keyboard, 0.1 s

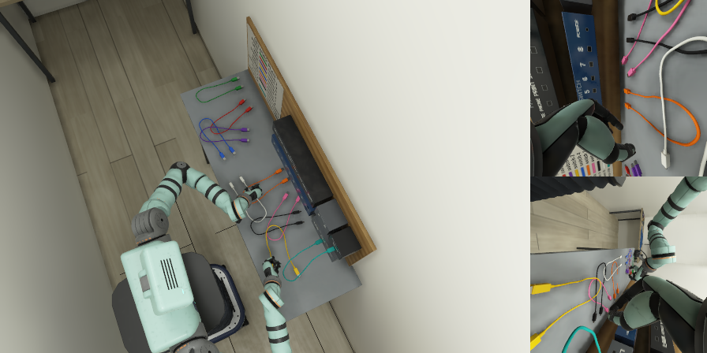R 82 1583 229, 55 73 41, -59 -1 80, 0, tips 13 35 104, 15 44 105, 5 36 62. L -25 1633 558, -22 71 67, -95 0 -31, 16, tips 13 -19 104, 13 -59 106, 5 -37 63. Base. Camera 2576, 2 94 35, 100 -2 0

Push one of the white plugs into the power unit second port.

R> a9 f12 L> a8 f10 w11 q4
